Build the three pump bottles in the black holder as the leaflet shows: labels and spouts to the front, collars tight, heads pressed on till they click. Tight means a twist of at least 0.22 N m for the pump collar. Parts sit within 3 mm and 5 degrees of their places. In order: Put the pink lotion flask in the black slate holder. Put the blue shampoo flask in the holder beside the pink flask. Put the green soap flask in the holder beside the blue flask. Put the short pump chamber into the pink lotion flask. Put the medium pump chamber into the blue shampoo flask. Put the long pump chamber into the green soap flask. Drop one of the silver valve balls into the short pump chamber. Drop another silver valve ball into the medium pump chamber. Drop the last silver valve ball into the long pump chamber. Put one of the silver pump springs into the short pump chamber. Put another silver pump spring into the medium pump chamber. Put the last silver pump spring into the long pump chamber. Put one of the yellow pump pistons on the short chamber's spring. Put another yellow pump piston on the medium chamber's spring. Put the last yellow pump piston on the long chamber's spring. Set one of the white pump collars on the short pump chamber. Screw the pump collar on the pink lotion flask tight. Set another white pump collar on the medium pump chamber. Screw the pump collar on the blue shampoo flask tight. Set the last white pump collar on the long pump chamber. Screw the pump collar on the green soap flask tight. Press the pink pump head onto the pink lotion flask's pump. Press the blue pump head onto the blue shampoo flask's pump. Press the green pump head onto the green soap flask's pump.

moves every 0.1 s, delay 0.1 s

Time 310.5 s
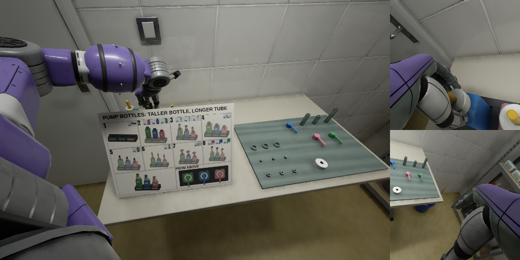C546 R636538242500600500561500580096t515488623i521606624m504606625r487607622e606530161 L455602380501600500575499434038t515480625i524427626m506427626r490460566e416532320 E537546

L499501500500544500500t501486497i499506499m500506498r500500497
L500500500499550500500t500484496i499507498m500507498r500500497
L500500500500552500500i499508499m500508499r500500497
L500500500500548499500m500508498r500500497
L499500499500543499500r500500497
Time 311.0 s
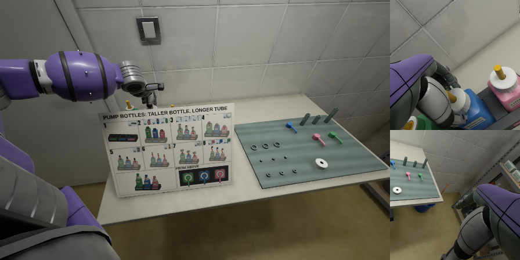C546 R636538242500600500560500580096t515488623i521606624m504606625r487607622e606530162 L455602380499600499501499400036t516478624i524427625m506427625r490460562e402533308 E537546

L499501500500541499500t499485497r500500497
L500500500500537499500
L500500500500535499500r500499497
L499501501500534500500
L499501501500536500500
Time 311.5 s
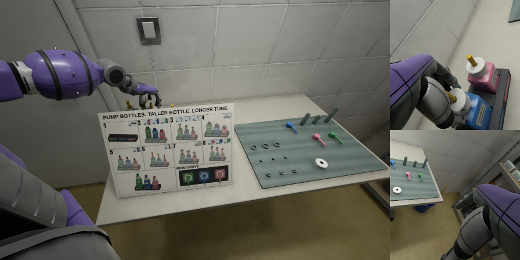C546 R636538242500600500561500580096t515488623i521606624m504606625r487607622e606530162 L455602380500600499435499424036t515479624i523428625m506428625r490459557e398533304 E537546

L500501500500537500500r500499499
L500501500500540500500
L500501501500545500500e528497529
L501501501500549500500
L501500501500551500500
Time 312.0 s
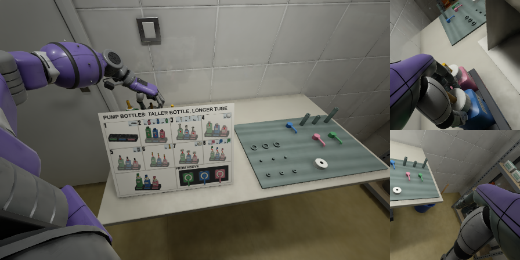C546 R636538242500600500561500580096t515488623i521606624m504606625r487607622e606530162 L455602380500600501400500491036t515479624i523428625m506428625r490458556e407533313 E537546

L501501499499548501500t500490498i500504499m500504499r500499500
L501500499499539501500t500498500i500501500m500501500r500499500
L501500499499526501500t500501500i500499500m500499500r500501500
L500501499500513501500t500501500i500499500m500499500r500501500
Lt499502500i500498500m500498500
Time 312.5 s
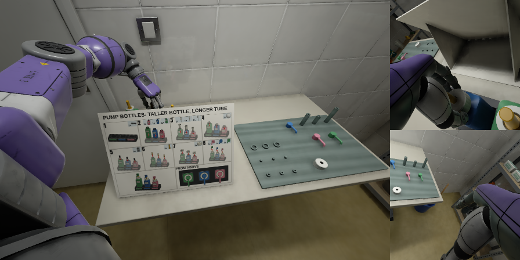C546 R636538242500600500561500580096t515488623i521606624m504606625r487607622e606530162 L455602380501600500418500557039t516480624i524426626m506427625r490458556e430536327 E537546

Lt499502500i500497500m500497500
L500500500t499503500i500497500m500497500
Lt500502500
Lr500500502
L500500500500496500500m500499500r500501505
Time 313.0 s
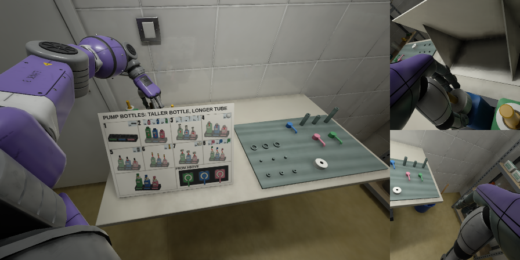C546 R636538242500600500561500580096t515488623i521606624m504606625r487607622e606530162 L455603380500600501418500557045t515484624i524423625m506423625r490458556e431537328 E537546

L500500500500486500500r500501505
L499500500500473500500r500501506
L499500500500460500500r500501505
L499500500500452500500
L500499500500450499500r500500502
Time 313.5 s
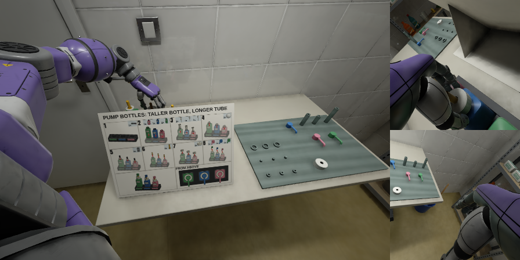C546 R636538242500600500560500580096t515488623i521606624m504606625r487607622e606530161 L455603380498600500401498514046t515484624i524423625m506422625r490460565e418535321 E537546

L500499499501452499500
L500500499501457499500
L501499500501462499500
L501500500500465500500
L500500500500465499500
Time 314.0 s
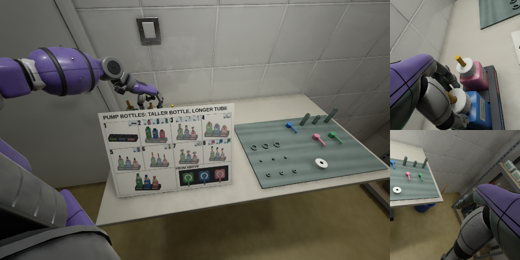C546 R636538242500600500561500580096t515488623i521606624m504606625r487607622e606530162 L455603380499600499422499437046t515484624i524423625m506422625r490460566e400533306 E537546

L500499500501466499500
L500499500500465500500
L501500500500463500500
L501500501501461500500
L500500501501456500500
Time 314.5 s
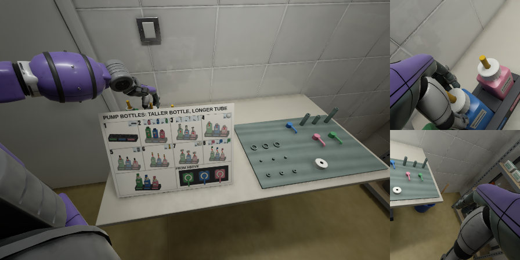C546 R636538242500600500561500580096t515488623i521606624m504606625r487607622e606530162 L455603380500600499479499402046t515484624i524423625m506422625r490460566e398533304 E537546

L499500501500452500500
L500500501500448501500e528498530
L500500501500448501500t500499500i500501500m500501500
L500498501500455501500t500495500i500505500m500505500
L500501499499467501500
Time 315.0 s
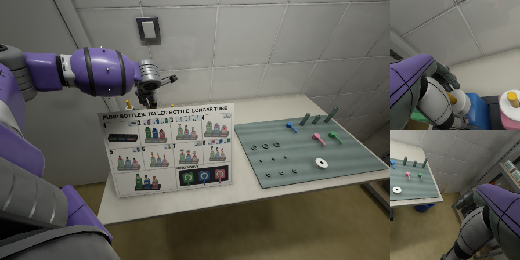C546 R636538242500600500561500580096t515488623i521606624m504606625r487607622e606530162 L455602380501600501564500423045t515483624i524423625m506423625r490460566e410533316 E537546

L500501499499488501500t500495500i500505500m500505500
L500501499499511501500t500499500i500501500m500501500
L499500500499530500500t501494499i500503499m500503499r500500499
L499501500500544500500t500487497i499505499m500506498r500500497
L500501499500550500500t500485497i499507499m500507498
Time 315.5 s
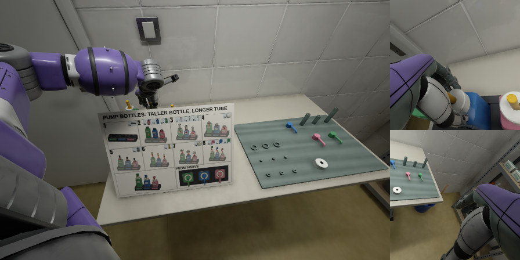C546 R636538242500600500560500580096t515488623i521606624m504606625r487607622e606530162 L455602380500600499562499422037t516480625i524428625m506426625r490460566e412533317 E537546

L499500499500552500500i499507499r500500497
L499500500500549499500t499485497i499509498m500509498r500500497
L499500500500544499500
L499500500500540500500m500508498r500500497
L499500501500538500500
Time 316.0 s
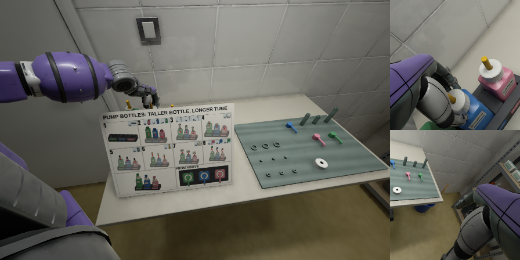C546 R636538242500600500561500580096t515488623i521606624m504606625r487607622e606530162 L455603380499600499470499405035t516478624i523429625m506428625r490460560e399533305 E537546

L499500501500536499500i500507499r500499497
L499500501500534499500
L499501501500534499500
L500501501500535499500r500499499
L500501501500538500500
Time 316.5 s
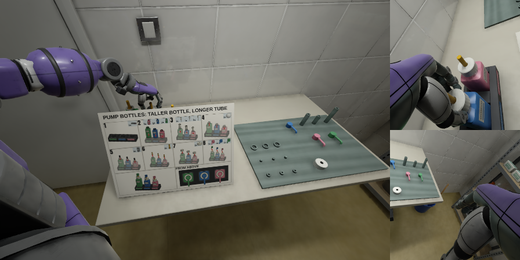C546 R636538242500600500561500580096t515488623i521606624m504606625r487607622e606530162 L455603380499600500417499444035t516478624i524429625m506428625r490459557e400533306 E537546

L500501501499544500500e527499528
L500501501499550500500r500499499
L500500502500552499500
L501501501500549499500t499490498i499505499m500505499
L502500500500539500500t500498500i500501500m500501500r500501501
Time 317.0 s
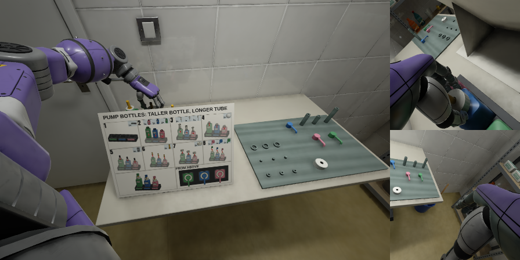C546 R636538242500600500561500580096t515488623i521606624m504606625r487607622e606530162 L454603380500600500404500527035t516478624i524429625m506428625r490457556e416534320 E537546

L502500500499524501500t500501500i500499500m500499500
L501501500499501500500t500501500i500498500m500498500
L501501500500479500500t499501500i500498500m500498500e476491490
L499500500500462501500t499502500i500497500m500497500
L499499500500452500500t499504500i500495500m500496500r500501502
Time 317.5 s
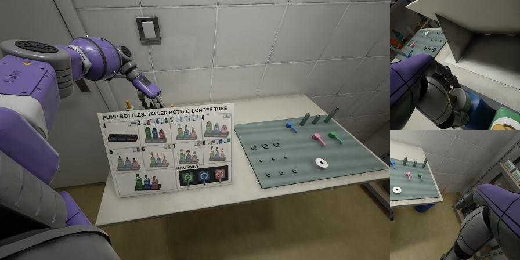C546 R636538242500600500560500580096t515488623i521606624m504606625r487607622e606530161 L455603380499600500405499533040t516481625i524426625m506425625r490458557e424535324 E537546

L500499500501450499500m500498500r500501505
L501499500501450499500m500499500r500501505
L501499500500456499500r500501506
L500499500500461499500i499500500
L500499500501464500500r500500503
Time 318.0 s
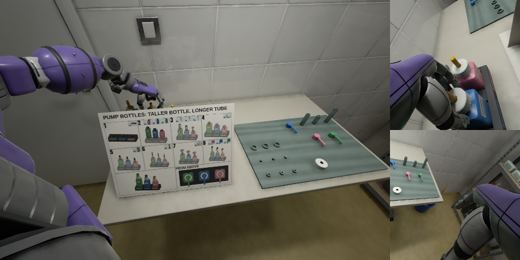C546 R636538242500600500561500580096t515488623i521606624m504606625r487607622e606530162 L455603380499600499415498448047t515485625i524422625m506422625r490460564e402534309 E537546

L501499500501466500500
L501499500501466499500r500500501
L500500500500465499500
L500500501500463500500
L500500501501461500500
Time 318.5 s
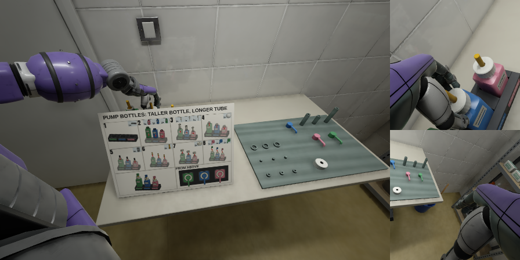C546 R636538242500600500561500580096t515488623i521606624m504606625r487607622e606530162 L455603380500600499465499406047t515485625i523422625m506422625r490460566e398534303 E537546

L501500501501456500500
L500500501500451500500
L500500501500449501500e529498530
L500500501500448501500t500498500i500501500m500501500
L500499501500455501500t500495500i500505500m500505500
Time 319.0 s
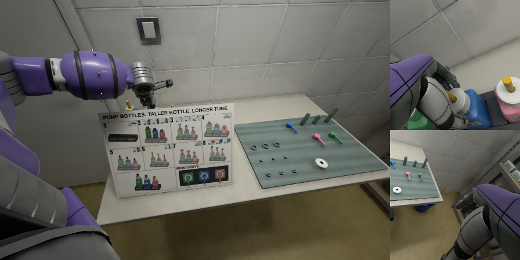C546 R636538242500600500561500580096t515488623i521606624m504606625r487607622e606530162 L455603380501600500549500413047t515485625i523422625m506422625r490460566e406533313 E537546

L500501499499467501500t500495500
L499500499499488501500t500495500i500505500m500505500
L499500500499511501500t500499500i500501500m500501500
L500500500499530500500t500494499i500502500m500503499r500500499
L500501499500544500500t500489498i500505499m500505498r500500497
